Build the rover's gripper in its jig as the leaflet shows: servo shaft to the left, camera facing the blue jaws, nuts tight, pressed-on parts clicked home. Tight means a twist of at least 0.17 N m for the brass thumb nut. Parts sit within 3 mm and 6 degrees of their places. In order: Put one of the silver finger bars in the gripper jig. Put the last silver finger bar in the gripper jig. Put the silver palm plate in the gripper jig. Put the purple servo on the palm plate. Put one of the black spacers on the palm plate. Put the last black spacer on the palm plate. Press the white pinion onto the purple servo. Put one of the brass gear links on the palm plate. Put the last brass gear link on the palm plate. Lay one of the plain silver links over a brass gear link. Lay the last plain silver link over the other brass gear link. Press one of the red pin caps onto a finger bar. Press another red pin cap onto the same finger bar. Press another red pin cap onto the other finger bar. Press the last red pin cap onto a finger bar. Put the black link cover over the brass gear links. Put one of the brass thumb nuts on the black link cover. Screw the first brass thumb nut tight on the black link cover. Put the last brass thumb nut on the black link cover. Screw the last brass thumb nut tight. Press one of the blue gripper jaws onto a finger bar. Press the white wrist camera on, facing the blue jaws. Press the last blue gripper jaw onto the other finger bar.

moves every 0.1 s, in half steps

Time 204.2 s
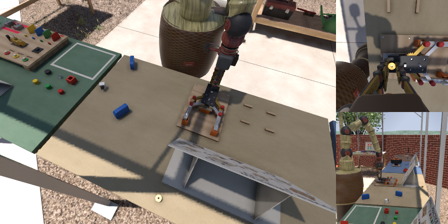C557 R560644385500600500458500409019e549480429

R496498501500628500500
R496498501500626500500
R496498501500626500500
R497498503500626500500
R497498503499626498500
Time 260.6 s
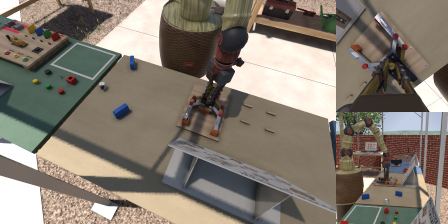C557 R551644365500600500465500594020e544485419

R497496503498630501500
R497496503500630500500
R495496504500628500500
R497496505500628500500
R497496505500622500500
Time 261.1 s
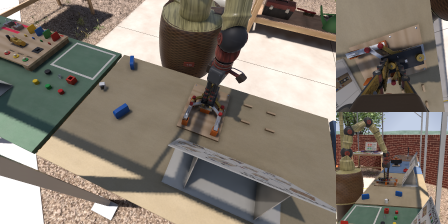C557 R552644365500600500569500572020e544485419

R497498503500584500500
R497498503500540500500
R497498505501512502500
R497498505501504502500
hold
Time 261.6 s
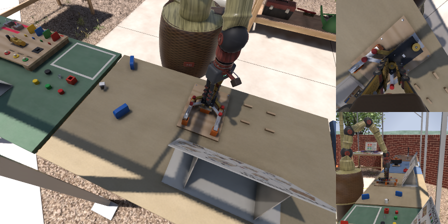C557 R552644365500600500586500551019e544485419

hold
R497496505500500500510
R497496505500500500506
hold
hold
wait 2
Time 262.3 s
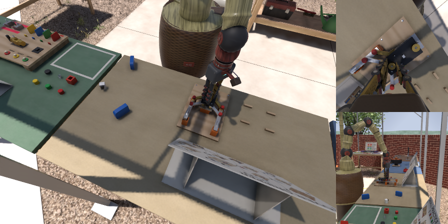C557 R551644366500600500586500550026e544485419

R498498501
hold
hold
hold
R497478503
R492462502500498500500
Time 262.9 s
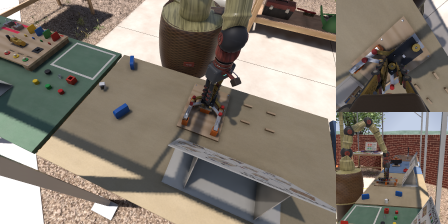C557 R551643366500600500586500551026e544484420

R473462500500486500500
R445478498500472500522
R412490491500456500500
R387494486500444500500
R372498485501436502500
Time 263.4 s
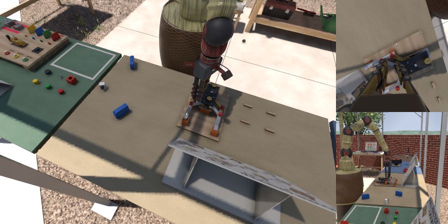C557 R536638364501600500568499573026e536482422

R368500486501432502500
R369500488499432502500
R373500489499432502500
R380502491499436502500
R386506491501438502500
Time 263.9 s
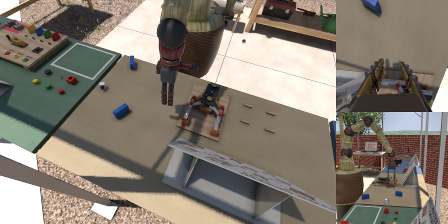C557 R504639360501600500517500599048e520485419

R383508488501438504500
R376508485499436504500
R370510485499434502500
R369510488499434502500
R373512487499436502500
